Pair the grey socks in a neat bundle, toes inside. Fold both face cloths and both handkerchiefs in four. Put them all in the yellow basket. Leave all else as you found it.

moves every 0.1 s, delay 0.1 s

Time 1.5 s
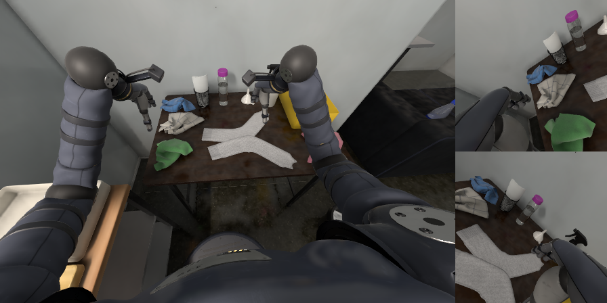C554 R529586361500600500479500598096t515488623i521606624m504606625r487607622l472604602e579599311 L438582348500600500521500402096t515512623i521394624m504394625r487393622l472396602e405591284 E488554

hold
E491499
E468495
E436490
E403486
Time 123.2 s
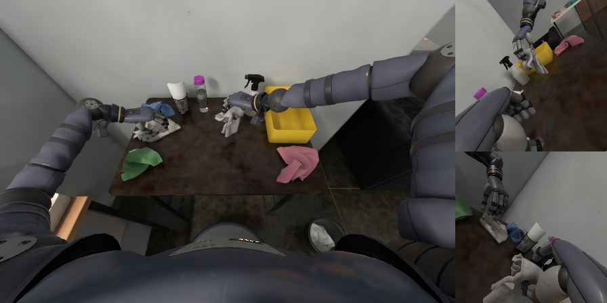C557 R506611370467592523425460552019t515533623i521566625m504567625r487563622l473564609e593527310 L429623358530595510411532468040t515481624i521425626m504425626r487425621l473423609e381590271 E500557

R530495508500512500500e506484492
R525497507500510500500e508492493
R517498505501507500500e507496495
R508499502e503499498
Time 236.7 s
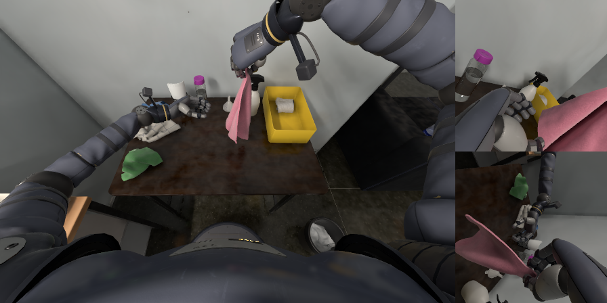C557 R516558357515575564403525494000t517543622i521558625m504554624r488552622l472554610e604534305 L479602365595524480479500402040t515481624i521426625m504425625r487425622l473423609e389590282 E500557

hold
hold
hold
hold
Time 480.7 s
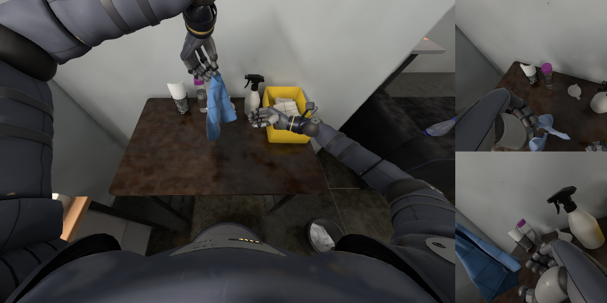C557 R527611360405521478478500597032t515524624i521571626m504570625r487571622l473573609e615593277 L491562362537593506575474440000t515458622i520443625m504445624r487448621l473446609e418526314 E500557

L502501500498495498500
L501501500
L500500500500499499500
hold
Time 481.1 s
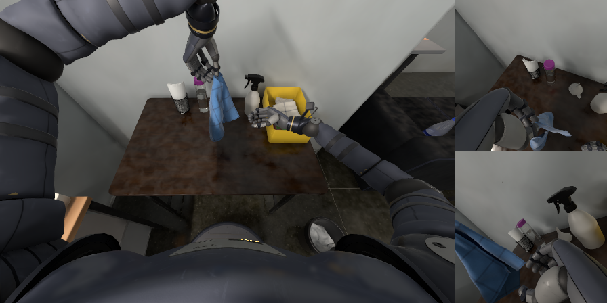C557 R527611360405521478478500597032t515524624i521571626m504570625r487571622l473573609e615593277 L492562362539592506578470445000t515458622i520443625m504445624r487448621l473446609e420527315 E500557

hold
hold
hold
hold
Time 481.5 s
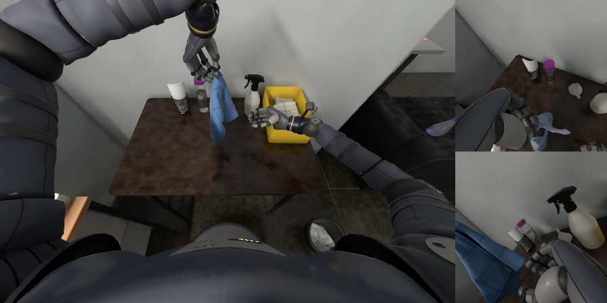C557 R527611360405521478478500597032t515524624i521571626m504570625r487571622l473573609e615593277 L492562362539592506578470445000t515458622i520443625m504445624r487448621l473446609e420527315 E500557

hold
hold
hold
hold
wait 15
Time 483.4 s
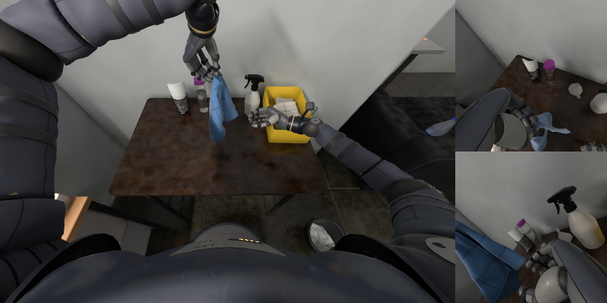C557 R527611360405521478478500597032t515524624i521571626m504570625r487571622l473573609e615593277 L492562362539592506578470445000t515457622i520443625m504445624r487448621l473446609e420527315 E500557

hold
hold
hold
hold
hold
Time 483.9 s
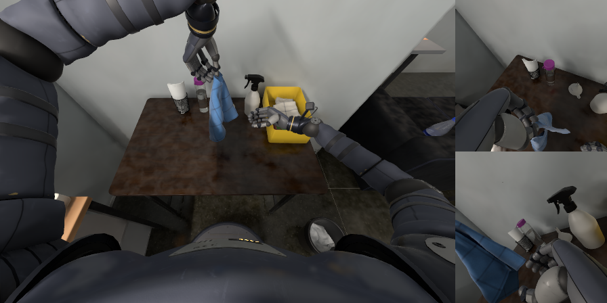C557 R527611360405521478478500597032t515524624i521571626m504570625r487571622l473573609e615593277 L492562362539592506578470445000t515457622i520443625m504445624r487448621l473446609e420527315 E500557

hold
hold
hold
hold
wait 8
